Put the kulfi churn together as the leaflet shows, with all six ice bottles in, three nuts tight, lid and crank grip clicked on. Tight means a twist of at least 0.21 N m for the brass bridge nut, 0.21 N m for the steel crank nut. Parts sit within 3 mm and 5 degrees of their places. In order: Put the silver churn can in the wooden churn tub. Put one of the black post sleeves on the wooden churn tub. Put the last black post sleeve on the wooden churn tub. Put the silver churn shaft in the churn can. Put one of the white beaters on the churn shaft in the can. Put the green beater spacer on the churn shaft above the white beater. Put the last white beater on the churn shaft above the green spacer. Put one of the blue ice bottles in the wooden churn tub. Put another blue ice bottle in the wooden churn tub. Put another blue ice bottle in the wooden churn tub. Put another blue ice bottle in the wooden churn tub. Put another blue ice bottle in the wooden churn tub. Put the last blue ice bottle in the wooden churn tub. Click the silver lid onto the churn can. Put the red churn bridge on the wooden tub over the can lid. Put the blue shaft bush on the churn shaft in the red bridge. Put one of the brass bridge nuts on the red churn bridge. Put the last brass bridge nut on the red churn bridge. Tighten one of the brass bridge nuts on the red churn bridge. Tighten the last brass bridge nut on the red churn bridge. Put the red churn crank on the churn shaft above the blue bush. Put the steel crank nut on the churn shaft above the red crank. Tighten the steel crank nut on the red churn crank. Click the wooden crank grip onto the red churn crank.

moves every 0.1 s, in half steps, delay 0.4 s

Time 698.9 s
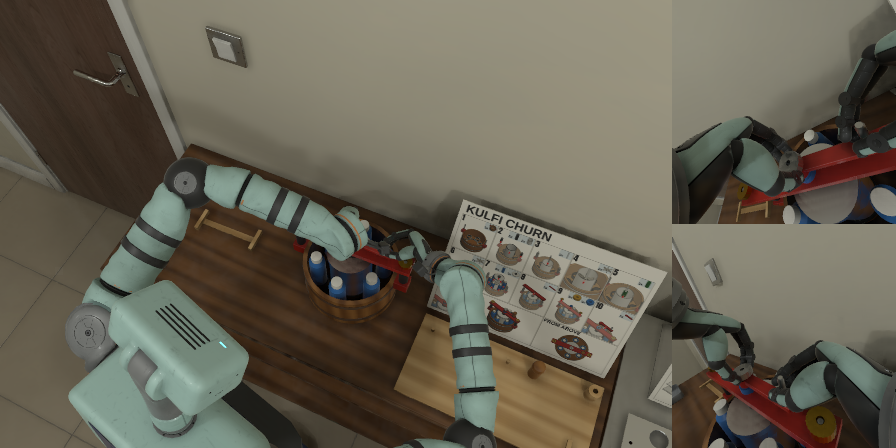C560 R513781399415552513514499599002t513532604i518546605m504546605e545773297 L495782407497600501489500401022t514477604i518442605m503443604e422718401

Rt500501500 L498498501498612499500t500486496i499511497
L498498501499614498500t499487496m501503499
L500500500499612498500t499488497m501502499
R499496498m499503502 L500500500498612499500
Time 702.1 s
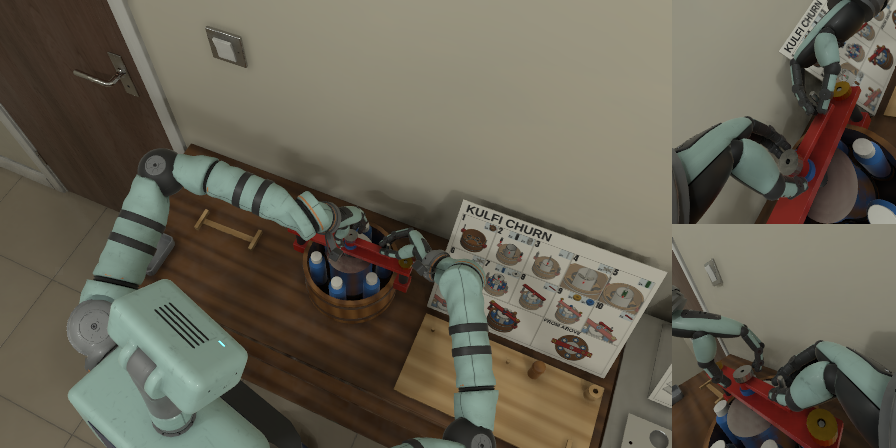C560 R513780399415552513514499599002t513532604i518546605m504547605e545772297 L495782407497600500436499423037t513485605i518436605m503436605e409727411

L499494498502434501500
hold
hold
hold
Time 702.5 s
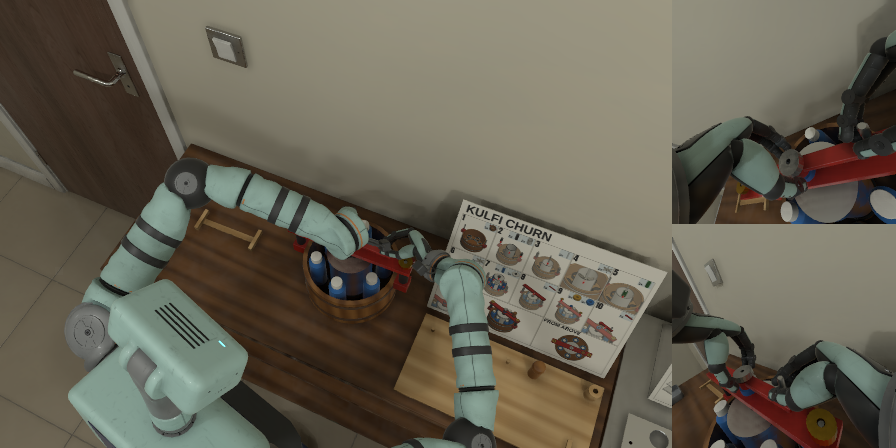C560 R513780399415552513514499599002t513532604i518546605m503546605e545772297 L495782407498600498526499403036t512485605i518436606m503436605e431715392

R498496499m500501500
Lt500497500i500503500m500503500
R498498499m501501500 L496496499t500491500i500509500m500508500
Lt500496500i500505500m500504500
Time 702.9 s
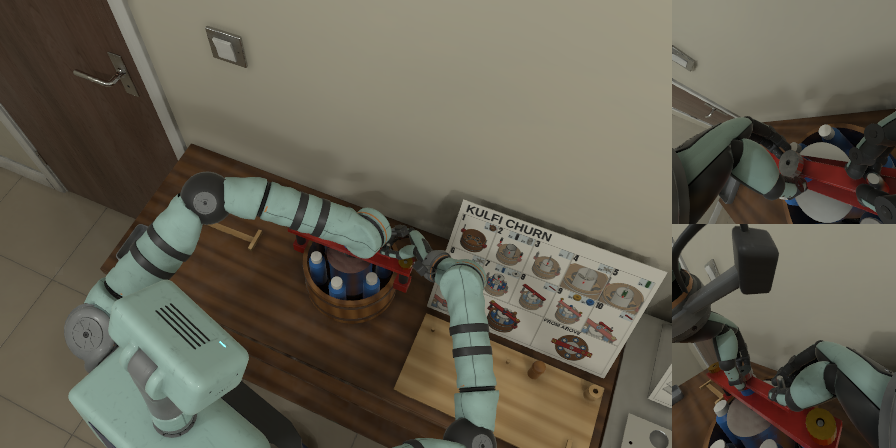C560 R513780399415552513514499599002t513532604i518546605m503546605e545772297 L495782406498600498543500410036t512485605i518436606m503436605e433715389

Lt501490498i499507499m500503499
Lt502478493i499513496m500506498
Lt504467486i499521492m500510496
R496498499 Li499522491
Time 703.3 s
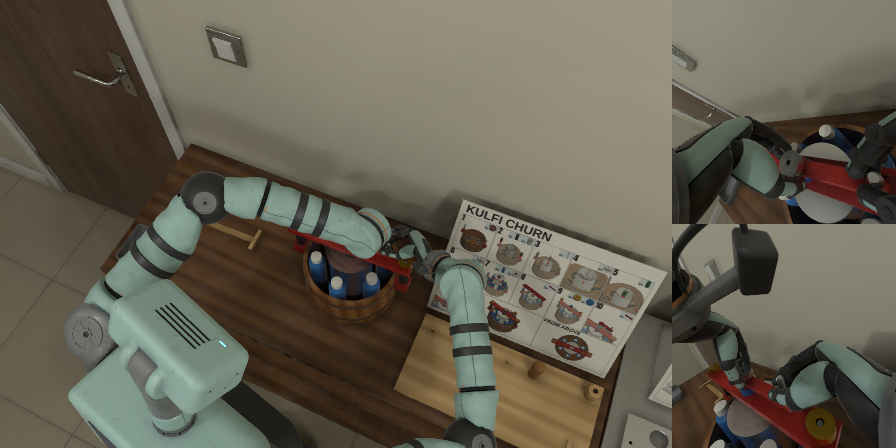C560 R513780399415552513514499599002t513532604i518546605m503547605e545772297 L495782406498600499543500410030t513482605i518439606m503439605e433715389

Rm500499500 Lt504468486i499523491m501510497
hold
L496496501500498500500i499523491
hold
L496496499500500500500
Rm499499500
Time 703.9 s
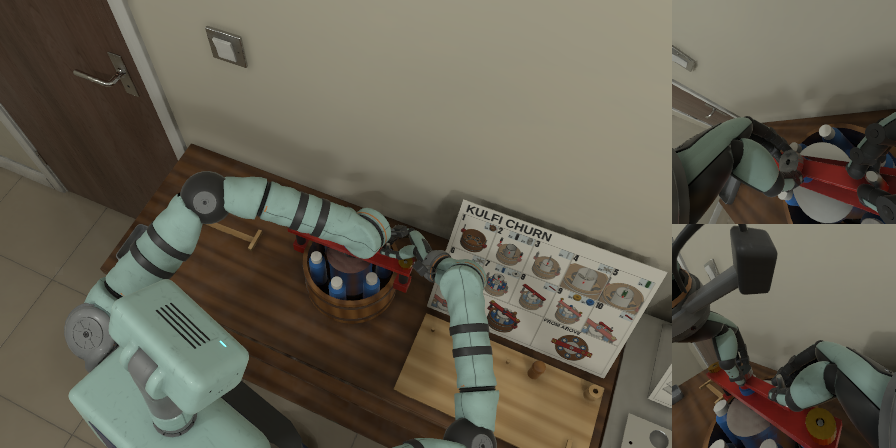C560 R513780399415552513514499599002t513532604i518546605m504547605e545772297 L495782406498600499543500410022t513477604i518442605m503444604e433715389

L496496499500502500500
L496496499500508500500t503474490i501519494m500507497
L496498499500518500500t502475490i501518494
L496498499500528500500t502472489i500520493
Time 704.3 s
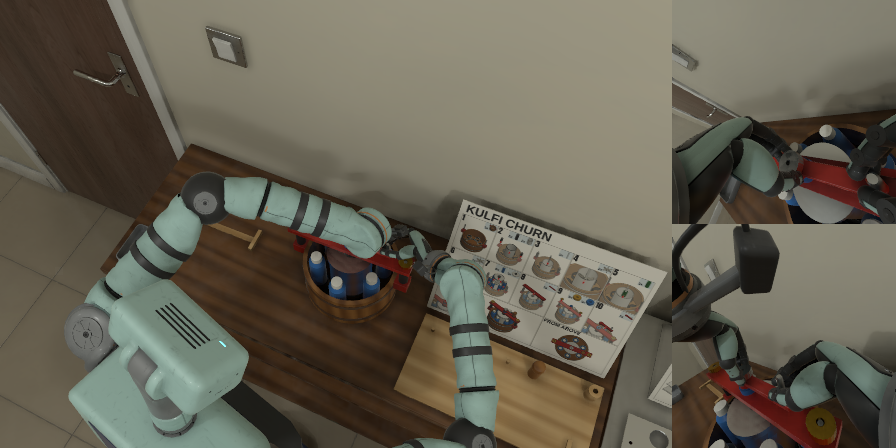C560 R513780399415552513514499599002t513532604i518546605m504547605e545772297 L495782406497600499544500410022t512478604i517442605m503444605e433715389

L496498499500536500500t502469487i499522492m501508497
Rt500501500m500501500 L496498501500538500500t502468485i499523491m501509496
R498496501 L498496501499538498500
L498496501499538498500
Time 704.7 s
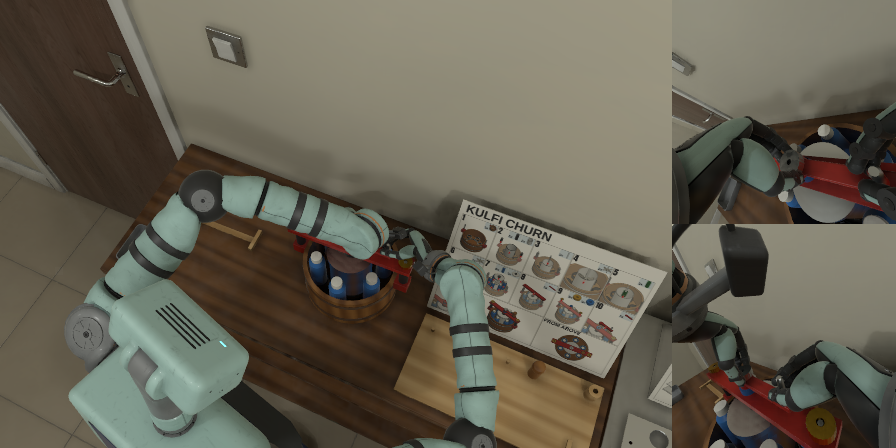C560 R513780399415552513514499599002t513532604i518546605m503546605e545772297 L495782406497600499537500407022t514478604i518442605m503444604e432715390

R498498499 L497496503500538500500t502471488i496521492m500508497
L497496503500538500500t502478492i496516495m500506498
L498496501500538500500t502474490i497518493m501507497
L496496501500536500500t502471488i499521493m501508497
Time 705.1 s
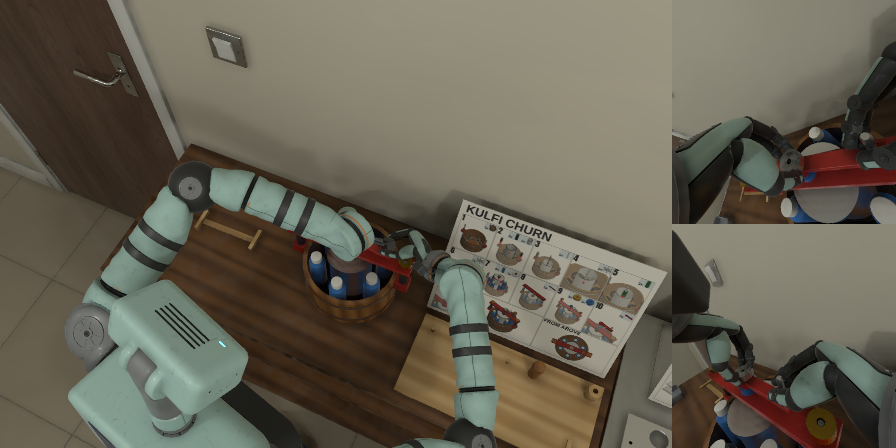C560 R513780399415552513514499599002t513531605i518546605m503546605e545772297 L495782406497600500510500401021t513477604i520443605m503444604e426716396

R496498501 L496496501499532498500t502468485i499523491m501509496
Rm501501500 L496496501499528498500
Rt500502500 L498496501500528500500t501468486
Rm500501501 L498496501500530500500
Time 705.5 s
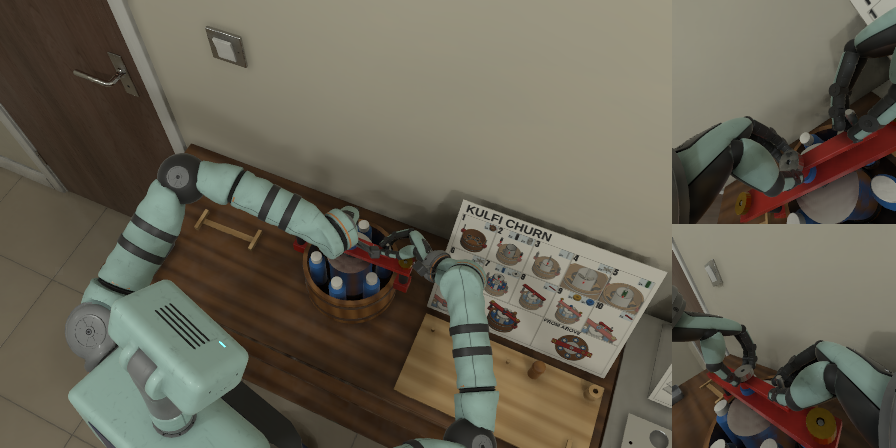C560 R513780399415552513514499599002t513532605i518546605m503547605e545772297 L495782407497600501481500402022t514478604i517442605m503444604e420719402

L496494501500530500500
L498494501500528500500
Rt500502499 L500496500500528500500t497468486i502524491m501508497
L498496501499530498500
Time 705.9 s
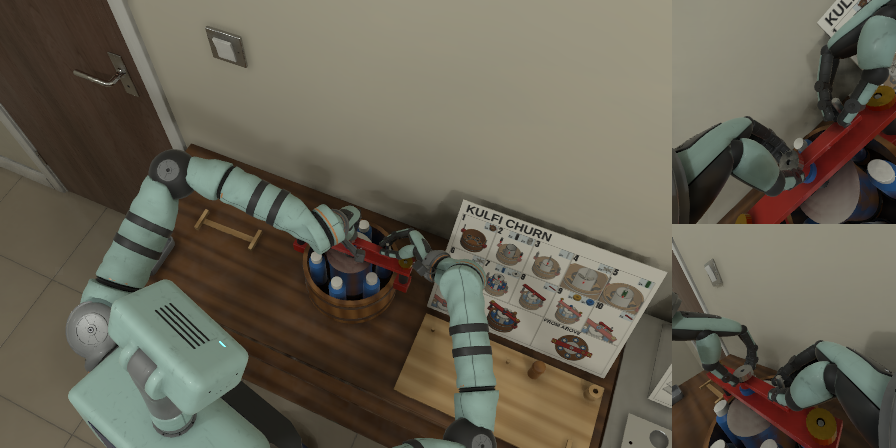C560 R513780399415552513514499599003t513531605i518546605m504547605e545772297 L495782407498600502459500409021t515477604i515442605m503445604e414722407

L498496501498528499500
L498496501500522500500
Rt500503499 L498496501500514500500t495468485
Rm500502501 L500496500500510500500
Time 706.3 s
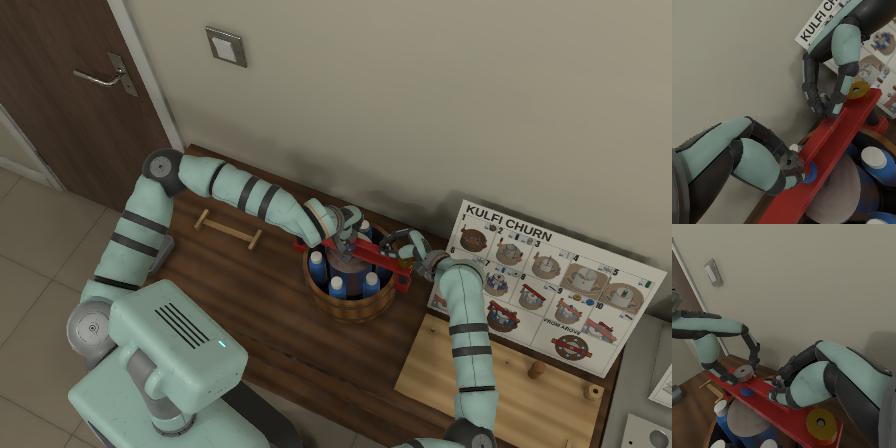C560 R513780399415552513514499599002t513531605i518546605m504546605e545772297 L495782407497600502440500420021t517477604i514442605m503445604e410726410

L500496500500510500500
L499496502500510500500
L499496502499510498500t494468485
L500496500499510498500
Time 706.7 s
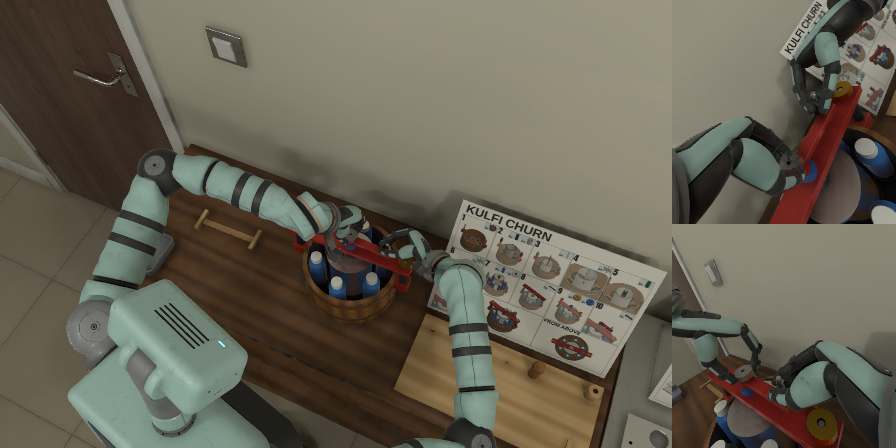C560 R513780399415552513514499599002t513531605i518546605m504546605e545772297 L495782407498600502427500431021t517477604i515442605m503445604e406729413

L499496502500510500500
L499496502500510500500
L501496502500510500500
Rt500503499 L500496500500510500500
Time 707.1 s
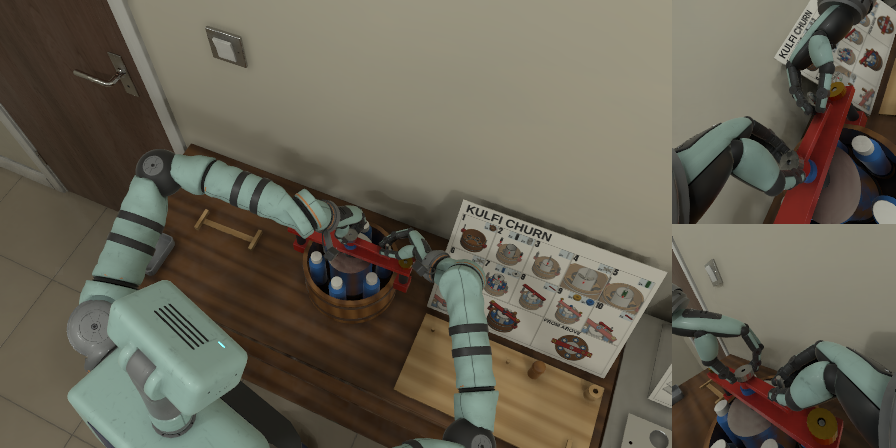C560 R513780399415552513514499599002t513532605i518546605m504546605e545772297 L495782407498600502423500437021t516478604i515442605m503445604e405730414

Rt500501500 L499496496498512501500t509473489i501524490m501507498
Rt500499500m499501500 L497498490498518501500t510493499i501511496m500505499
L496494493502498499500t508499502i500509497m500506499
Rt500498500 Lm500507498
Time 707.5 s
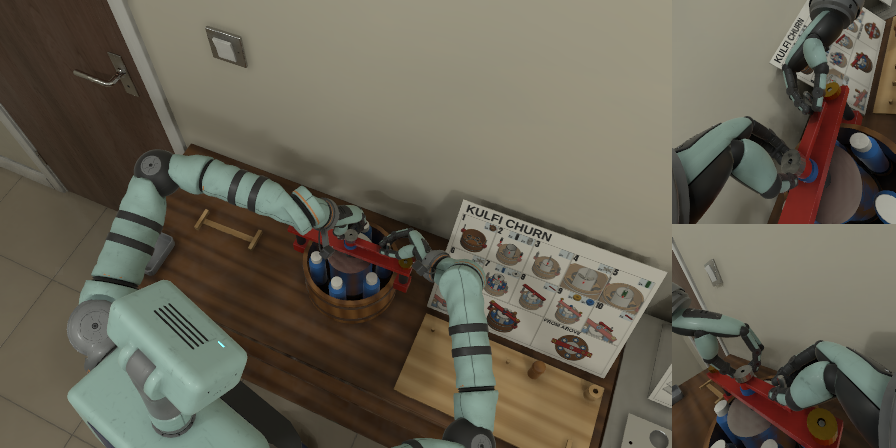C560 R513780399415552513514499599001t513533604i518546605m504547605e545772297 L495782408498600503418500443013t502473602i515445605m503449603e404731414

Lt506498500i500510496m500508497
Li500512496m500508497
Rm500499500 L496500495498500501500t506497500m500509497
Li499513495
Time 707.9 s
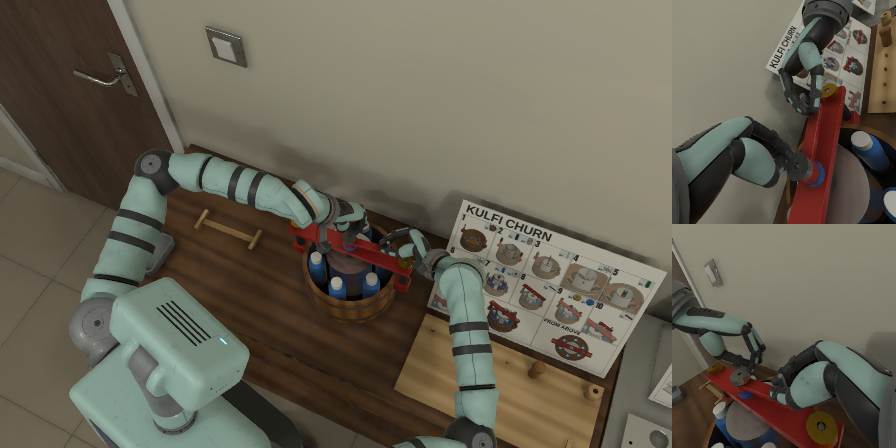C560 R513780399415552513514499599001t513533604i518546605m503547605e545772297 L496781409499600503415501447000t509453596i517454603m504448604e403732415

Rm500499500 L497496497500500500500t505498500i499511495m500508497
Li499512496m500509497
Li499512495
Lt505496499
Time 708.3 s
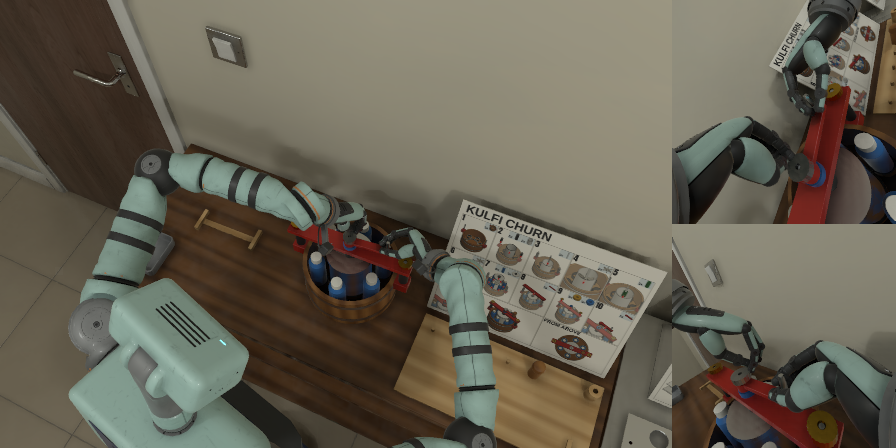C560 R513780399415552513514499599003t513532604i518546605m503548605e545772297 L496781409499600504416501445000t509453597i518453604m504449605e403731415

hold
R499498498m500498499 L494500493498486501500t504502501i500507497m500504497
R499496496 L493500492498472501500t503518505i500493500m500494499
L495500491500478500500t502529507i500483501m500486500
Lt502532507i500482501m500488500
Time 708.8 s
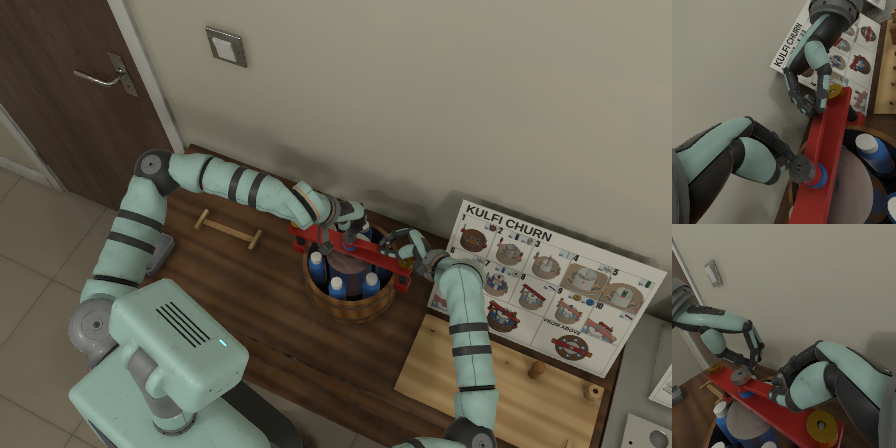C560 R513780399415552513514499599003t513532604i518546605m503548606e545772297 L496781409499600504416501445000t510454598i517454605m503450606e403731415

Lt503540506i500486501m500489500
Lt504544505
Lt504544503
Lt502530499
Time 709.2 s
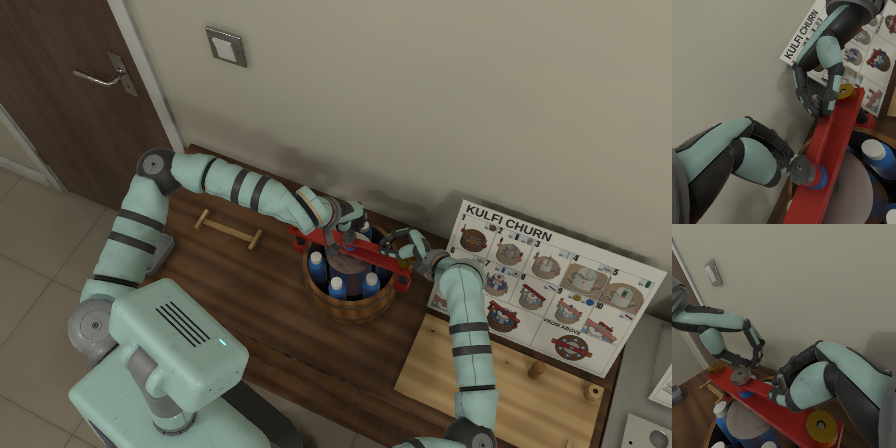C560 R513780399415552512514499599002t513532604i518546605m503547605e545772297 L496780409499600504425502434002t511457598i518443605m503441606e405729413

R499500504 Lt501506500
Lt500488501
Rm500501500 Lt499484502
Rm500501501
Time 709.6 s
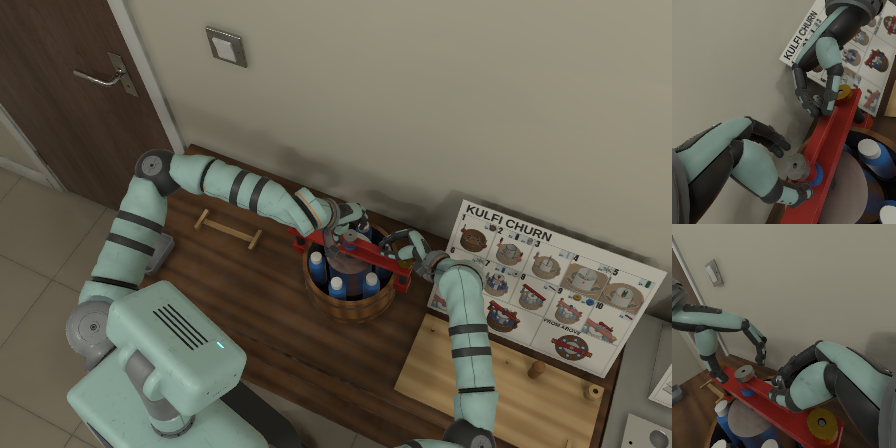C560 R513780398415552513514499599002t513531604i518546605m503546605e545772297 L496781408499600503424501434053t515499604i518434606m503434605e405729413

Lt498494500
R499498498 Lt499500500i500501500m500501500
hold
R498500499 Lt500496499i500504499m500502499
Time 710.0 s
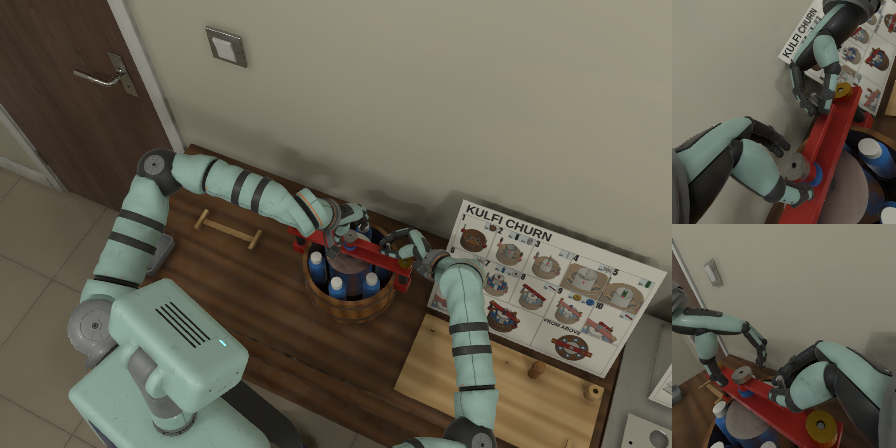C560 R513780399415552513514499599002t513531604i518546605m503546605e545772297 L496781408499600503425501434046t514492605i518434606m503434605e405729413

Lt499497500i500500499m501500500
R498498499 L498494499t500496500i500502500m500501500
L498480499498500501500t499500500i500498500m500499500
L497468497
L495474491
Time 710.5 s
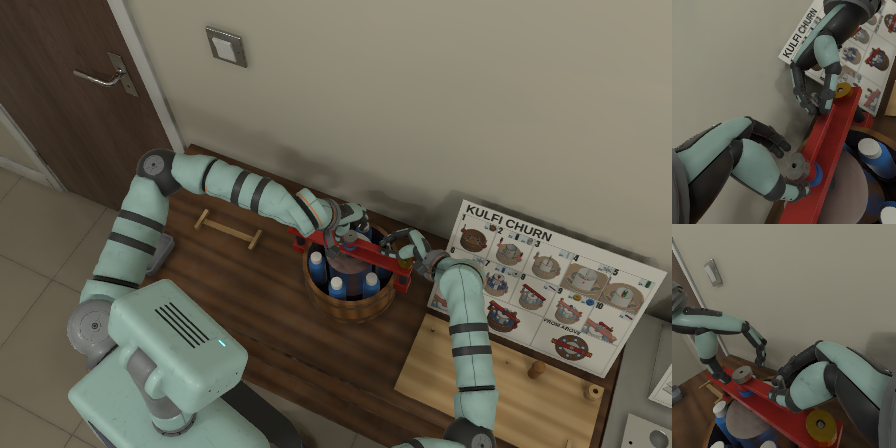C560 R513780399415552513514499599002t513531604i518546605m504546605e545772297 L496781408499600503425501434040t513488605i518436605m503435605e405729413

L494486487498500501500
Rm500501500
R498498499
hold
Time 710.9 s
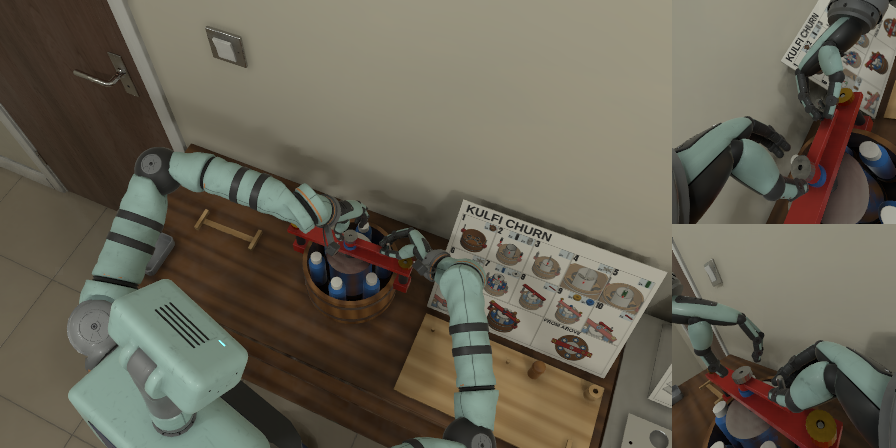C560 R513780399415552513514499599002t513531604i518546605m504546605e545772297 L495777408498600502425500434040t512487605i518435605m503434605e405728413

hold
Rm499501500 L499508496
L499520496
L499522498
Rm500501501 L499518498
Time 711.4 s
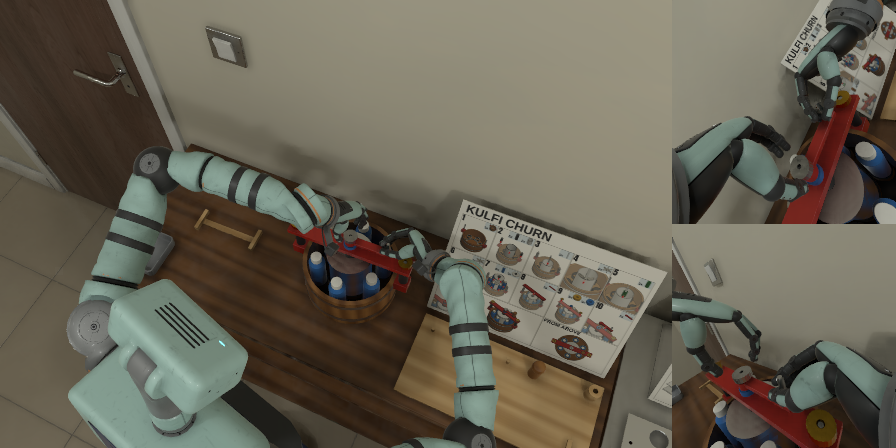C560 R513780399415552513514499599003t513531604i518546605m504547605e545772297 L495776407498600501425499434040t512487605i518434605m503434605e405727412

L499510498
hold
L498498499
hold
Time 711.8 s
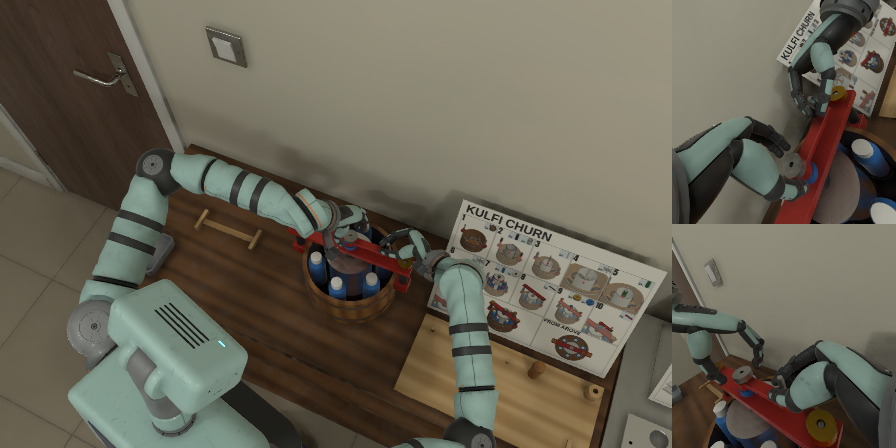C560 R513780399415552513514499599003t513531604i518546605m503547605e545772297 L495780406498600501424499434040t512487605i518434605m503434605e406728413

Lt500497500i500503500m500502500
L496496501t500491500i500508500m500508500
L495496504t500488500i500512500m500512500
Rm500501501 Lt500489500i500511500m500511500
Lt501494498i500503499m500500499
Lt502482494i499511496m500501498
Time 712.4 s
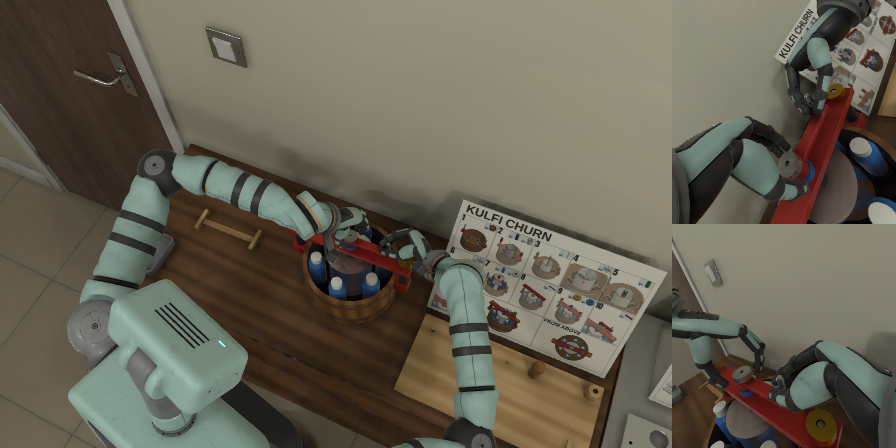C560 R513780399415552513514499599003t513531604i518546605m503547605e545772297 L495782406498600501425499434038t512486605i518436605m503435605e406729413

R498496499 Lt504470487i499518493m501505497
Lt504470487i499520492m501507497
R496498499 Lt504469486i499524491m500510496
Lm500510497
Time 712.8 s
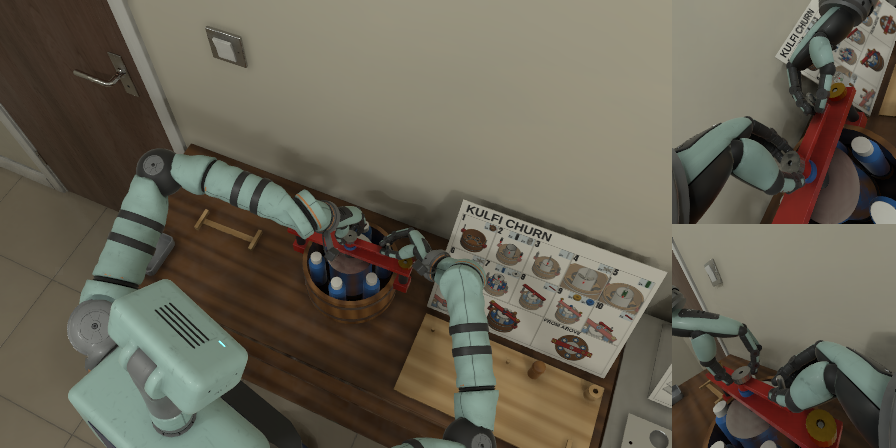C560 R513780399415552513514499599002t513531604i518546605m503546605e545772297 L495782407498600501425499434025t513479605i518442606m503443605e405729413

hold
hold
R498498499
hold
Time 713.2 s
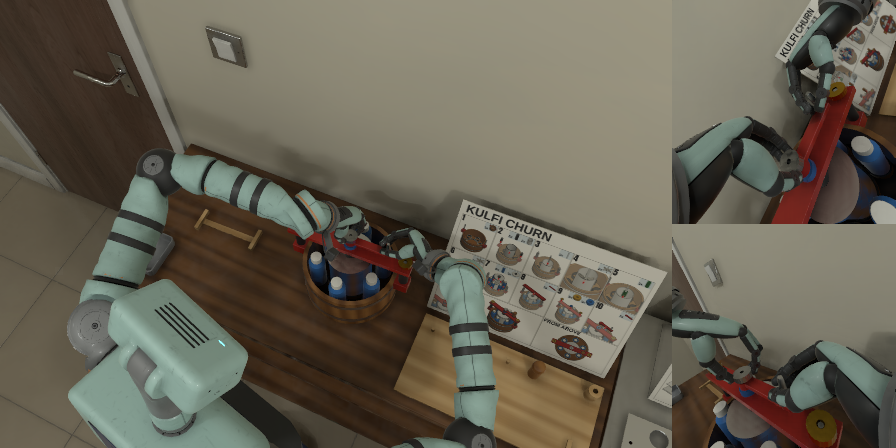C560 R513780399415552513514499599003t513531604i518546605m503547606e545772297 L495782407498600501425499434022t512477604i517441605m504443604e405729413

L498496501502508499500
L496498501502516499500
L496498499500520500500t504472488i501522492m501508497
L498498499500518500500t502473489i501521493m501507498
L498498499500512500500t500478492i501518494m501505498
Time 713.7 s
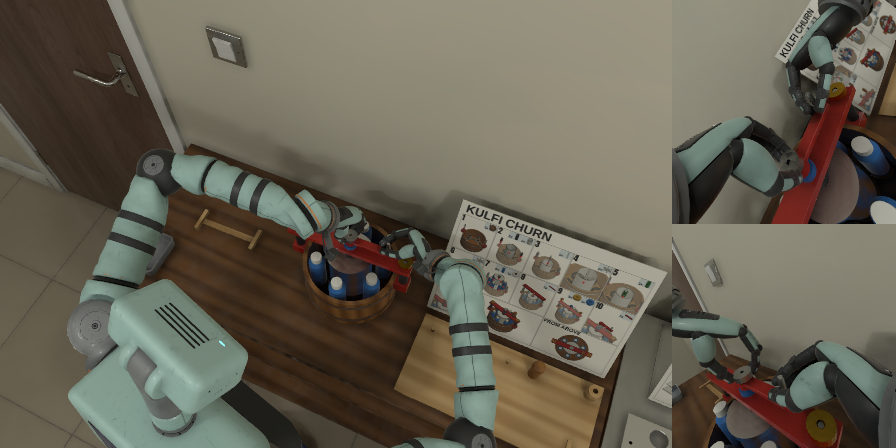C560 R513780399415552513514499599003t513531604i518546605m503547606e545772297 L495782407498600502424500435021t512477604i516442605m503444604e405729413

Rm500501500 Lt500475490i499520493m500506498
L499498498t500472488i499522492m500507497
Rt500502500 Lt501469486i499525491m501509497
Lm501508497
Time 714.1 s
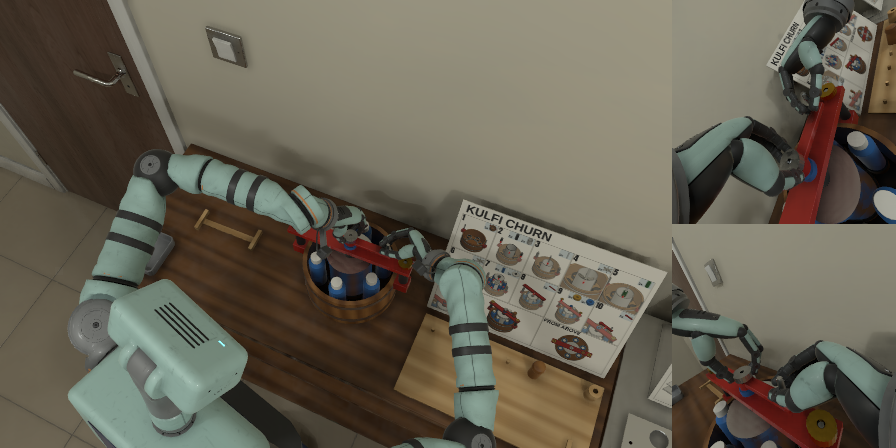C560 R513780399415552513514499599003t513531604i518546605m503546605e545772297 L495782407498600503416500446021t514477604i518441605m503444604e403732415

L498498499500502500500t500469486
Rt500502500 L498498499500508500500
L499498498500512500500
hold
Rt500503500m500501501
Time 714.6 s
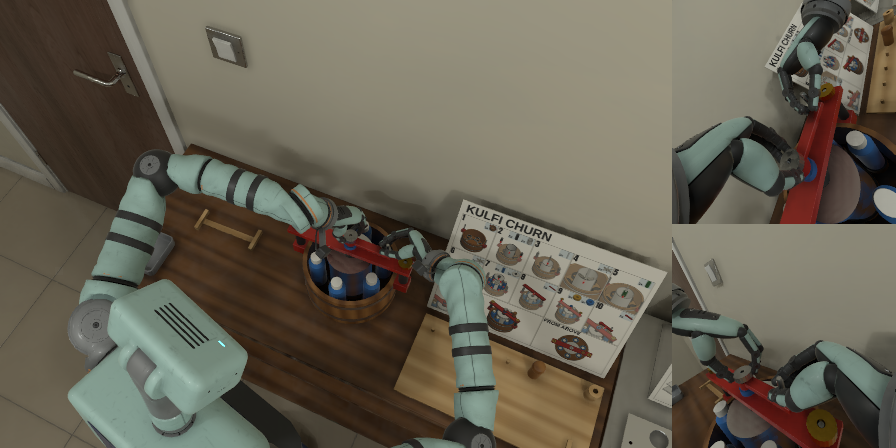C560 R513780399415552513514499599003t513531604i518546605m504547605e545772297 L495782407498600503415500447021t514477604i517441605m503445604e403732415

L498498499500502500500
hold
R498500499t500504499
L498498499500504500500t499470487
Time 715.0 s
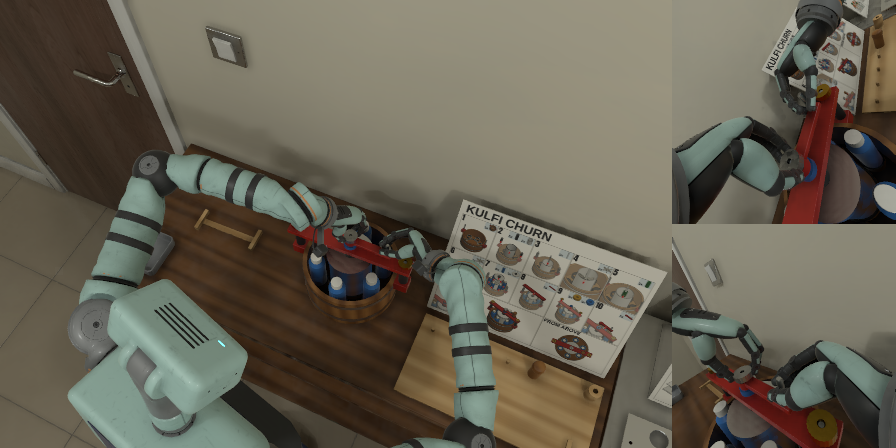C560 R513780399415552513514499599003t513531605i518546605m504547605e545772297 L495782407498600503413500451021t514477604i518441605m503444604e402733415

R498498501t499504498 L498498499500510500500
R498498501 L498498499500512500500
L498498499500508500500
hold
Lt497470486
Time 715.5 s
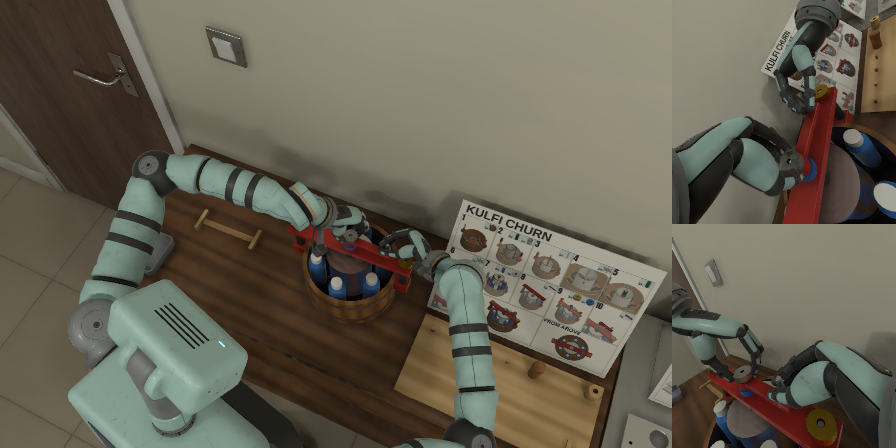C560 R513780399415552513514499599003t513531605i518546605m504547606e545772297 L495782407498600503412500453021t515477604i518441605m503444604e402733415

Rm499500500
L499498498500496500500t497481493i499516495m501505498
L498498499500480500500t500497500i500503500m500501500
L498498499500472500500t500501500i500499500m500499500
R499498498t500504499 L498498501500482500500t501501500i500499500m500499500
Lt500501500i500498500m500498500
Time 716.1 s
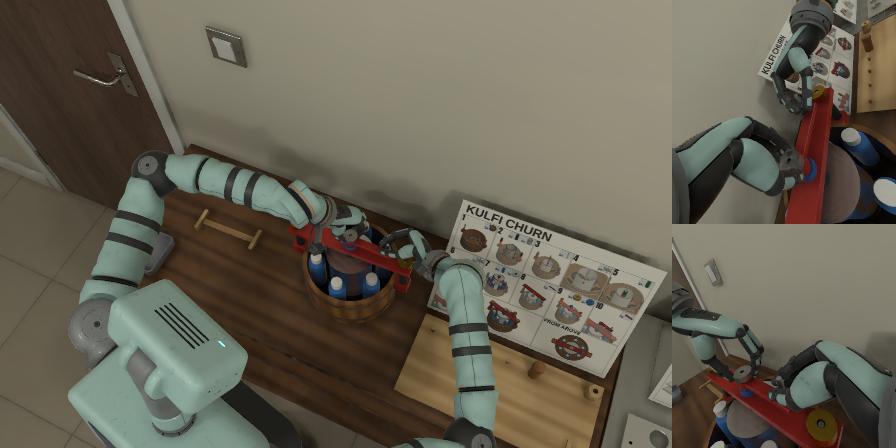C560 R513780399415552513514499599002t513532605i518546605m504547606e545772297 L495782407499600503410500457021t515476604i518441605m503444604e401734416

Rm501500499 L498498499t500502500i500498500m500497500
Lt499508500i500493500m500492500
Rt501501499 Lt499510500
Rm500499500 Lt499507500i500497499m501494500
